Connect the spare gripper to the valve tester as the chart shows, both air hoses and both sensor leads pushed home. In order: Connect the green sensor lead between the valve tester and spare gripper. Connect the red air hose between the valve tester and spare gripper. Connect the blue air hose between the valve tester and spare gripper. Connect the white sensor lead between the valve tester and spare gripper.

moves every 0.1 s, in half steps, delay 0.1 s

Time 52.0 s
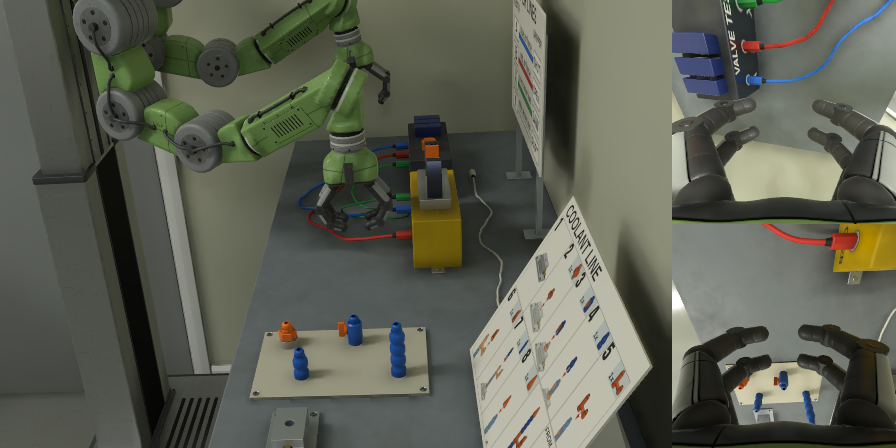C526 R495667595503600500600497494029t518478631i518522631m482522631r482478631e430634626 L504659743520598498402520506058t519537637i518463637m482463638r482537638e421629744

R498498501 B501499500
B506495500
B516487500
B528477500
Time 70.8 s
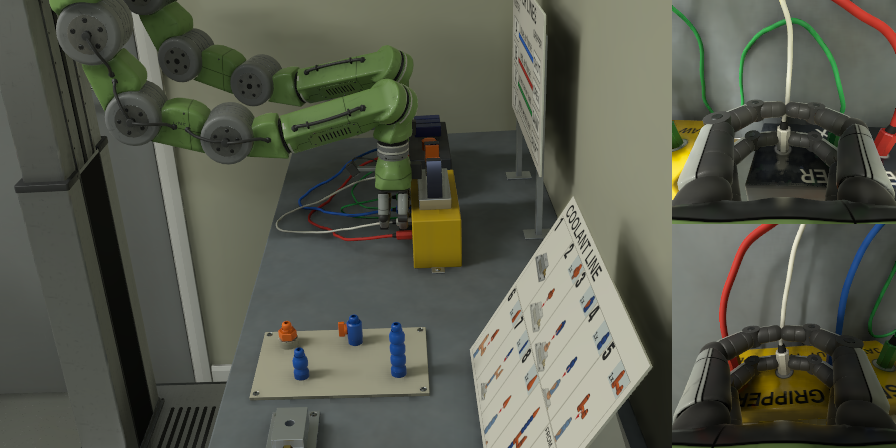C526 R513688635498600501511499599000t518492631i518504630m482511629r482487630e439634635 L517688694498600500504500600000t518508631i518495630m482488629r482511629e445633718

R494498500 L494498500
R494498500 L494498500
hold
hold
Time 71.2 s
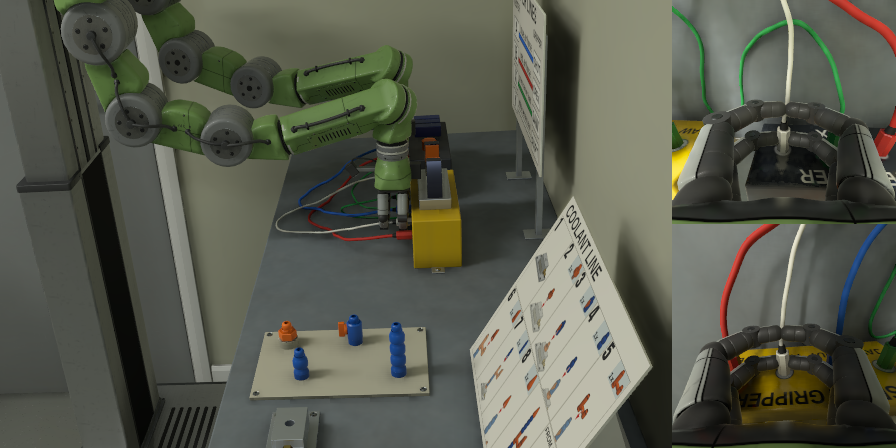C526 R513688635498600501511500599000t518492631i518504630m482511629r482487630e437635635 L516688694498600500504500600000t518508631i518495630m482488629r482511629e444634718

hold
hold
R494500500 L494500500
L492500500
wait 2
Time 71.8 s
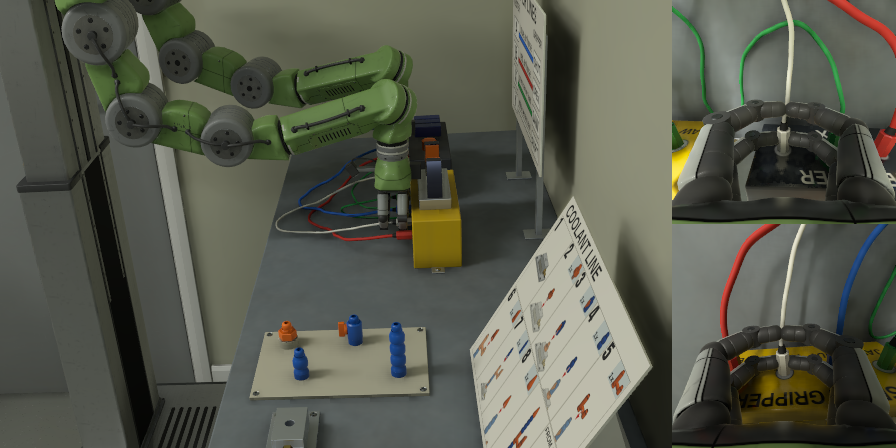C526 R513688635498600501511500599000t518492631i518504630m482511629r482487630e437635635 L516688694498600500504500600000t518508631i518495630m482488629r482512629e444634718

L496496501
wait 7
Ri500478484m500480487r500523486 Li500521484r500480487
Rt500509493i500487490m500486492r500516491 Lt500492493i500513490m500514491r500486492
Rt500498498i500503498m500499499r500504498 Lt500503498i500498498m500503498r500498499
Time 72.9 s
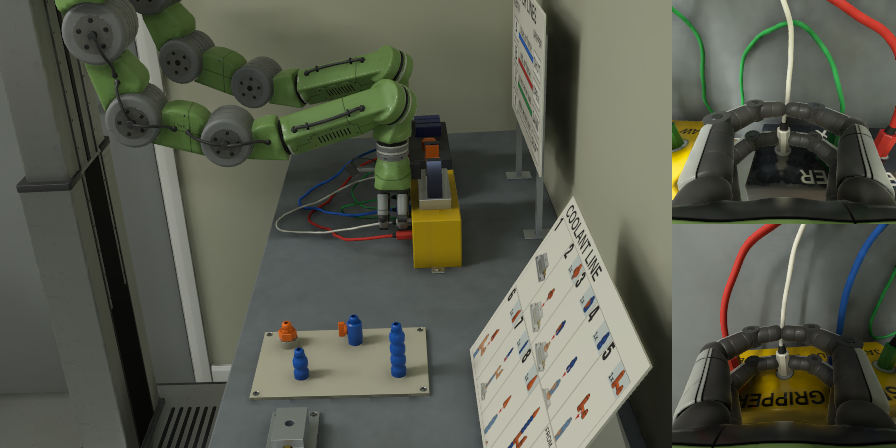C526 R513688634498600501511500599000t518492631i518504630m482511629r482487630e437635635 L516688694498600500504500600000t518508631i518494630m482488629r482512629e444634718

Rt500491499i500513500m500507501r500495500 Lt500510500i500488500m500495501r500506501
Rt500490500i500514501m500508501r500494500 L496498501t501511501i500486501m500494501r500507501
Rt500491500i500513501m500507501 Lt501509501i500487501m500493501r500506501
Rt500497501i500506501m500504501r500497501 Lt500503501i500494501m500496501
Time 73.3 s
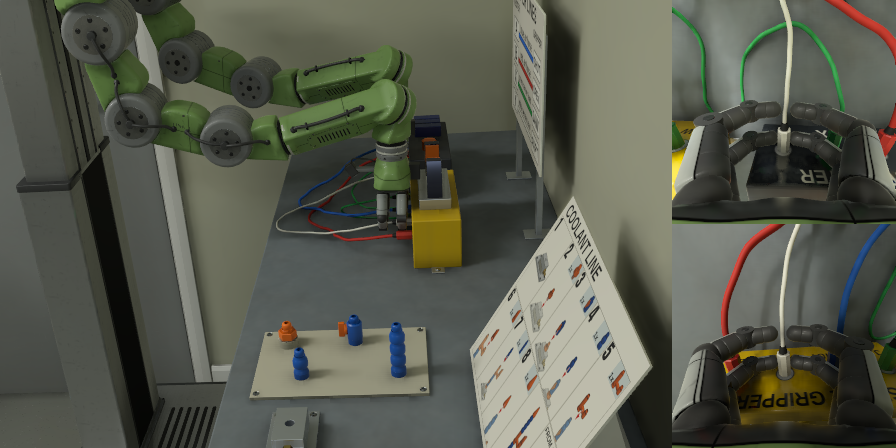C526 R512688634498600501511500599016t518483630i518515630m482517630r482483630e437635635 L516688694498600500504500600017t518517630i518484630m482484630r482517630e444634718

Ri500501500m500501500 Li500499500m500499500r500501500
R498494501m500499500 L498494501t500499500
R494474500r500501500 L489472501r500499500
R483452501499500498500 L476450503501500498500
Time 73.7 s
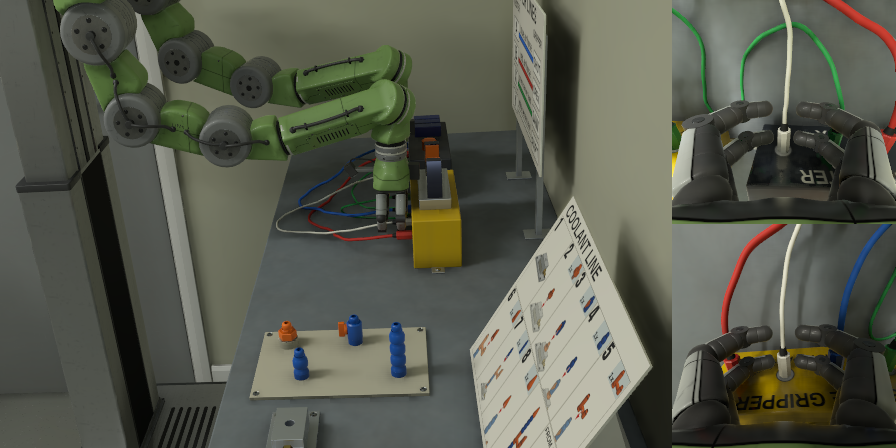C526 R512687634498600501511500599021t518482631i518519630m482519630r482481631e437634635 L516687694498600500504500600021t518519631i518481630m482481631r482519630e443634718

R460440503498500493500 L454438520500500492500
R438438505499498489500t500497500i500503500m500504500r500496500 L436434539498502485500t500504500i500497500m500496500r500504500
R427432505499496483500t500491500i500509500m500509500r500491500 L430432559499502481500t500509500i500491500m500491500r500510500
R430428504498494479500t500488501i500511500m500511500r500488500 L435432570499500481500t500511501i500489500m500489500r500511500
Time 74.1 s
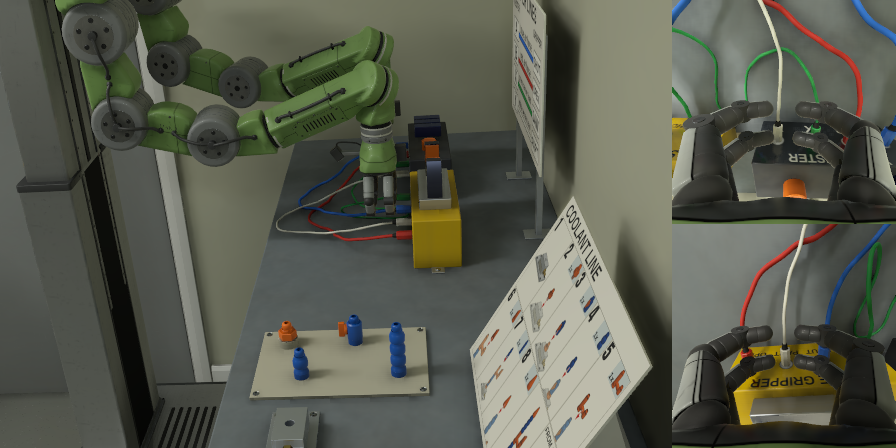C526 R504675635505600500510500599023t518480631i518519630m482520630r482480631e424635636 L507674699506600499505501600024t519520631i518480630m482480631r482520630e430636723

R438432505497494480500i500509500m500509500r500491500 L445438571499500481500
R449442504497496482500e466498500 L456444564501502484500e437490529
R460452503498496487500t500499500e479508502 L466454552500502487500r500502500e447484524
R468464501499496489500t500500499 L473464540501500490500t500500499e461488518
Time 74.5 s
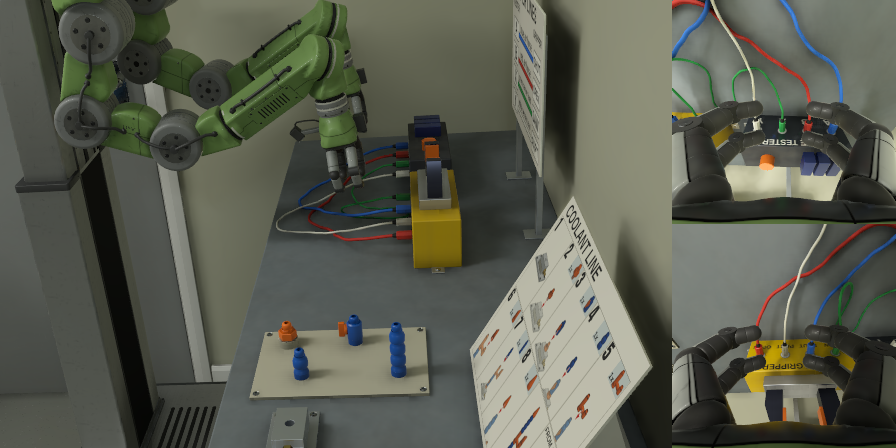C526 R492660635521598498506500600044t518469632i518529630m482530631r482470631e412637636 L496660714521598498506501600044t519530632i518470630m482470631r482529630e416635729

R481480501500498494500 L484480525
hold
Re485476500
hold
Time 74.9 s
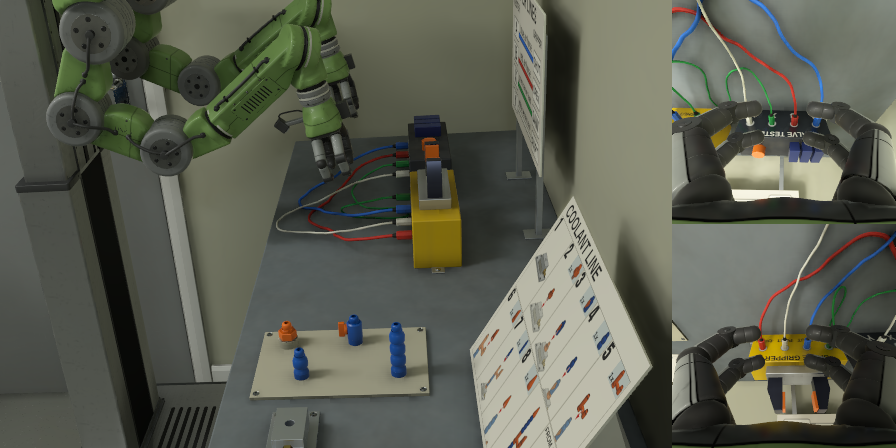C526 R489658635523597499506500600044t518470631i518530630m482530631r482470631e409638636 L494658717524597499505500600044t519530631i518470630m482470631r482530630e413635731

hold
R496498501
R498498501 L498498499
R500500500 L500498500
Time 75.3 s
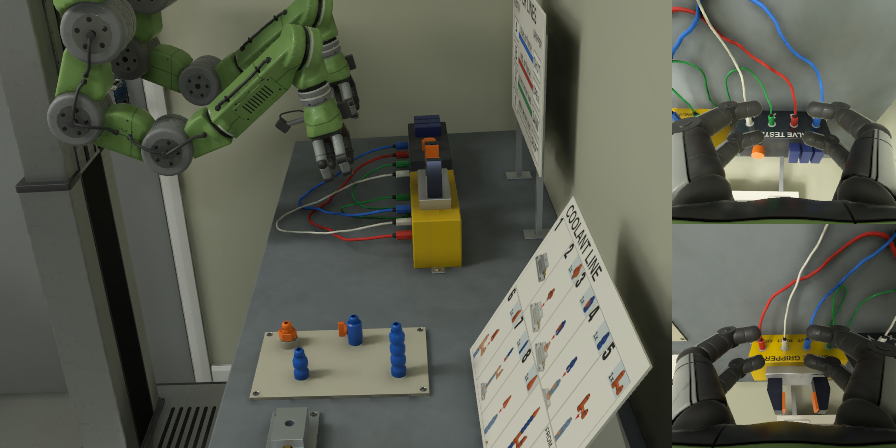C526 R489658636523597499506500600044t518470631i518530630m482530631r482470631e409638636 L494658717523597499505500600044t519530631i518470630m482470631r482530630e413635731

hold
hold
hold
hold
